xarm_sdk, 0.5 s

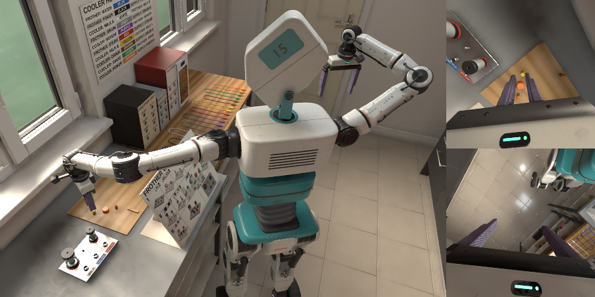R 330 -344 417, 0 0 -100, 0 100 0, 128. L 150 747 78, 0 0 -100, 89 46 0, 26. Base. Camera -815 407 1156, 74 -16 -65, -19 -98 3
right.set_servo_cartesian([330.1, -344.4, 417.1, 180.0, 0.0, 180.0])
right.set_gripper_position(850)
left.set_servo_cartesian([150.0, 747.3, 78.2, -179.9, 0.1, 117.5])
left.set_gripper_position(173)
base.move(0.0, 0.0, 0.0)

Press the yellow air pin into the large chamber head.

right.set_servo_cartesian([329.7, -344.5, 417.2, 180.0, 0.0, 180.0])
left.set_servo_cartesian([155.2, 748.3, 54.9, -180.0, 0.0, 122.0])
